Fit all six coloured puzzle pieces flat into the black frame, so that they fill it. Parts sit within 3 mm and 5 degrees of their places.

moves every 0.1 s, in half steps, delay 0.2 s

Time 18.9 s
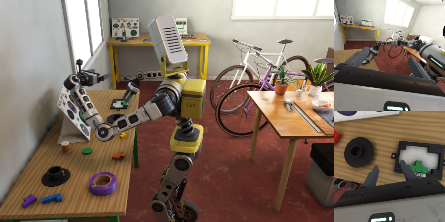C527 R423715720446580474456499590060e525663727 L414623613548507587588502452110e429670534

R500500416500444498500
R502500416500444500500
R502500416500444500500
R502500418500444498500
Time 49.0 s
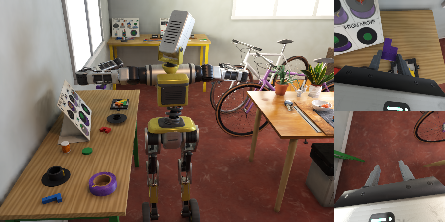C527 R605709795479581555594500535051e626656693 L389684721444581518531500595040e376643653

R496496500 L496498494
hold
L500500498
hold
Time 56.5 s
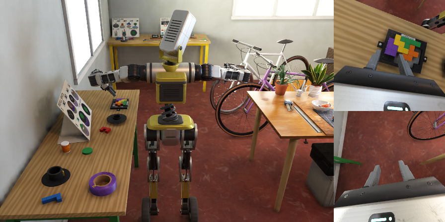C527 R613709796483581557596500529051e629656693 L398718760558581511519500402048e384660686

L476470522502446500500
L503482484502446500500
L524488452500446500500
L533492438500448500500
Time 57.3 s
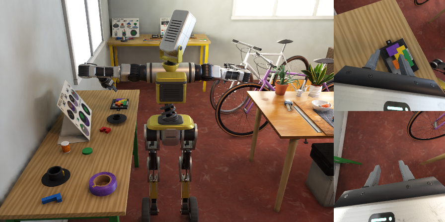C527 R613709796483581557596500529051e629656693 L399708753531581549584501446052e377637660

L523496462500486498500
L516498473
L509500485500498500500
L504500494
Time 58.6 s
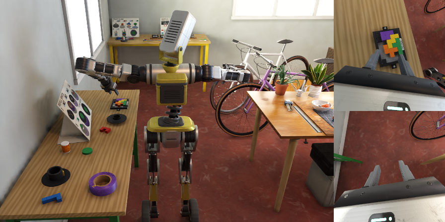C527 R609709791481581556595500532051e628656689 L402707731521581555593500464052e379623641

B439498535
B437498535
B436498535
B439498535
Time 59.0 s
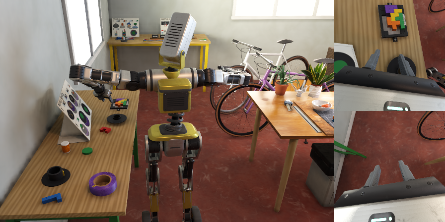C527 R596709776476581554591500541051e625656676 L396707695516581557596500473052e382623604

B443498533
B450498528
B458499523
B467499519
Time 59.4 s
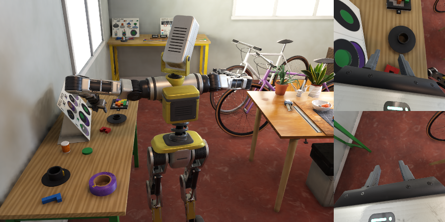C527 R584709757470581551586500551051e624656661 L394706656509581558599500484052e390623563

R502502500 L500500504 B478500513
B490500506
B498500504
B501500510
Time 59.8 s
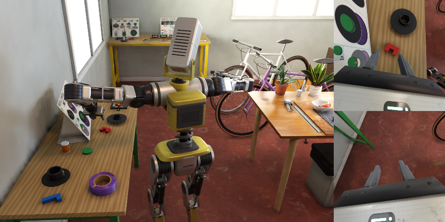C527 R579708746467581549583500556051e624656653 L395706634506581559599500490052e397623541

B501500520
R498500500 L500500496 B500500529
B499500538
R498500502 B499500546
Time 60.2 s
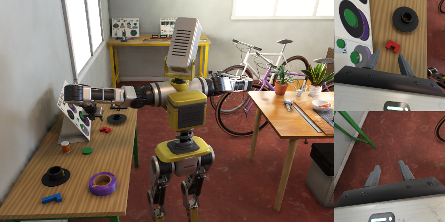C527 R573709748465581548581500558051e621656656 L394706630504581559600500493052e398623537

L498500498 B499500554
R498500500 B500500560
B500500566
R498500500 B500500571
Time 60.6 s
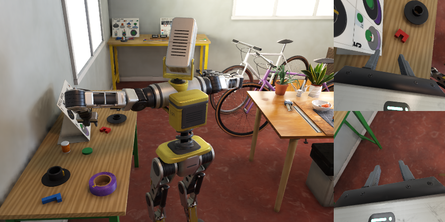C527 R549709754459581543572500569051e609656669 L387706611496581559600500507052e405622520

B500500574
B500500577
B500500579
B500500579
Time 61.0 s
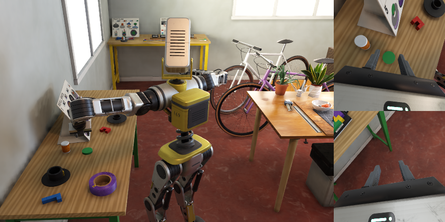C527 R509709755451581533556500583051e586656686 L383706582483581557596500528052e419622497

B500500578
B500500576
B500500574
B500500570
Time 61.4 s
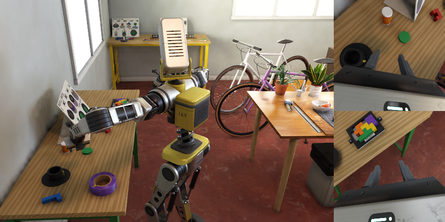C527 R466709748444581520534500594051e558656699 L385706548470581551586500551052e441622475

B500500564
B500500558
B500500552
R502500500 B500500544
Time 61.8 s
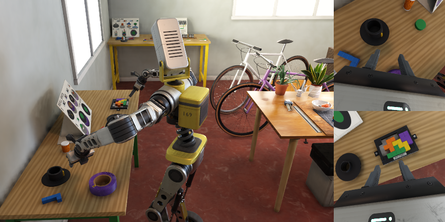C527 R430709732442581507513500599051e530656704 L394706520460581543573500568052e465622460

B500500535
R502500502 L500500502 B500500527
B500500518
R502500502 L498502502 B500500508
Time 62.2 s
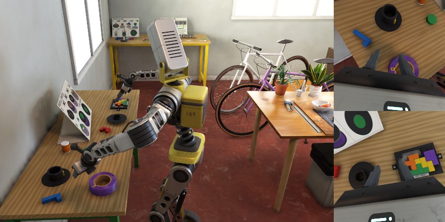C527 R409709718441581499499500600051e512656704 L403706503454581537563500578052e482622453

L498500502
hold
R500500500
hold
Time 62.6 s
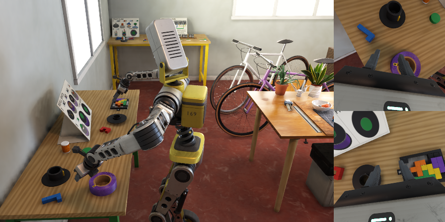C527 R405709714441581497496500600051e508656704 L405706499453581536560500580052e485623452

hold
R499502488500498500529 L490504497500500500540
R498504472500496500500 L478508492500502500540
R498508450500484500500 L463516485500510500530
R497510432500470500500 L449522480500518500500
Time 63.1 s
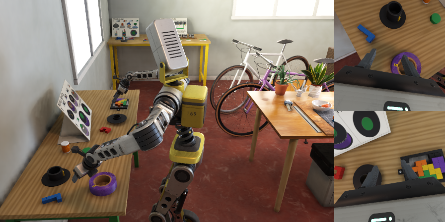C527 R405709713441581497494500600077e508656704 L404707499453581536561500580087e485624452

R496512421500458500500 L442526476500526500500
R496512419500450500500 L436526475500530500500
R496514419500446500500 L436526475500532500500
R498514420500448500500 L438526475500530502500
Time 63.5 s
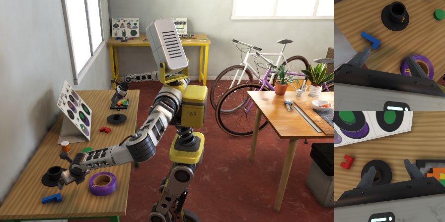C527 R404711697444581482470500595080e507658704 L393712494460581543572500569102e479635451

R500512420498448500500 L441524478498526502500
R500512422498448500500 L447522480498524500500
R499512424500448500500 L457520481500516500500
R501514424500448500500 L463516483500508500500
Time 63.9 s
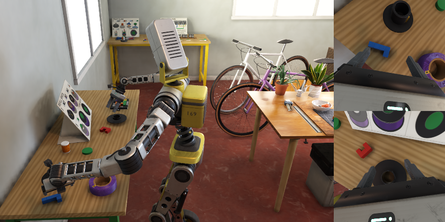C527 R404714679455581461434500575080e501662701 L379717489470581551586500551102e467652456

R501514428500452500500 L475512488
R501512436500460500500 L484508493498500502500
R500514444500472500500
R497514454500484500500
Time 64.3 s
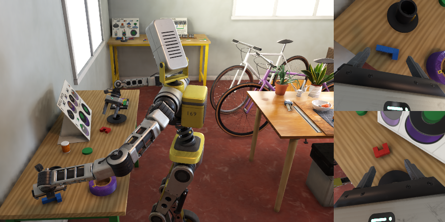C527 R404717663473581447411500546080e492666696 L372720486473581553589499546102e457660463

R496512468
R497508482500498500500
R501506492
R500502498 L498500500
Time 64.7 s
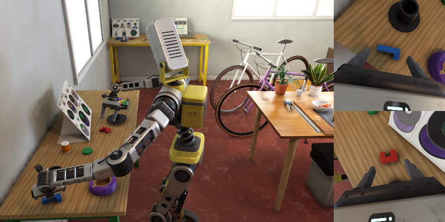C527 R404720654479581445407500536080e487668693 L372721486473581552589500546102e457660463

hold
hold
R498506494 L498506506
R495514486 L493514514
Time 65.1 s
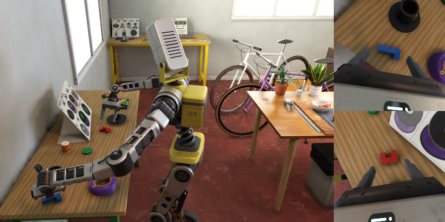C527 R404721654479581445407500536080e486669692 L372721486473581552589500546102e457660463

R492526477500502500500 L488526521
R490534473500504500500 L486532525
R492536475 L488534523
R493530483 L491530517
